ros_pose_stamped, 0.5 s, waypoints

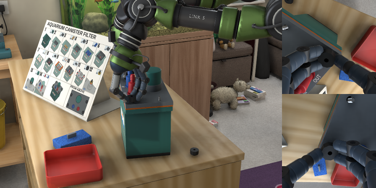R 720 -88 210, -4 13 -99, -58 81 12, 14, tips 0 -17 144, 12 14 146, -12 14 146. L 699 88 207, -7 -12 -99, 81 58 -12, 13, tips 0 14 143, 12 -17 146, -12 -15 145. Base. Camera 666 1128 672, 0 -92 -40, -100 0 -2
right_pose: {position: {x: 0.7202, y: -0.0879, z: 0.2100}, orientation: {x: -0.305, y: 0.950, z: 0.066, w: 0.003}}
right_gripper: {position: 0.0137}
right_thumb: {thumb_x: 0.0000, thumb_y: -0.0167, thumb_z: 0.1440}
right_index: {index_x: 0.0115, index_y: 0.0144, index_z: 0.1456}
right_middle: {middle_x: -0.0115, middle_y: 0.0138, middle_z: 0.1460}
left_pose: {position: {x: 0.6985, y: 0.0875, z: 0.2066}, orientation: {x: -0.455, y: -0.888, z: 0.068, w: 0.005}}
left_gripper: {position: 0.0133}
left_thumb: {thumb_x: 0.0000, thumb_y: 0.0145, thumb_z: 0.1433}
left_index: {index_x: 0.0115, index_y: -0.0169, index_z: 0.1456}
left_middle: {middle_x: -0.0115, middle_y: -0.0150, middle_z: 0.1454}
base: {forward: 0.0000, left: 0.0000, turn_left: 0.000}

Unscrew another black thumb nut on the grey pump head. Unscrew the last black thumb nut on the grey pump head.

right_pose: {position: {x: 0.7211, y: -0.0859, z: 0.2098}, orientation: {x: -0.705, y: 0.706, z: 0.060, w: -0.025}}
right_gripper: {position: 0.0000}
right_thumb: {thumb_x: 0.0000, thumb_y: 0.0061, thumb_z: 0.1332}
right_index: {index_x: 0.0115, index_y: -0.0034, index_z: 0.1378}
right_middle: {middle_x: -0.0115, middle_y: -0.0042, middle_z: 0.1380}
left_pose: {position: {x: 0.6967, y: 0.0874, z: 0.2093}, orientation: {x: -0.001, y: -0.998, z: 0.059, w: -0.030}}
left_gripper: {position: 0.0000}
left_thumb: {thumb_x: 0.0000, thumb_y: -0.0153, thumb_z: 0.1250}
left_index: {index_x: 0.0115, index_y: 0.0088, index_z: 0.1332}
left_middle: {middle_x: -0.0115, middle_y: 0.0103, middle_z: 0.1331}
base: {forward: -0.0001, left: -0.0001, turn_left: 0.000}
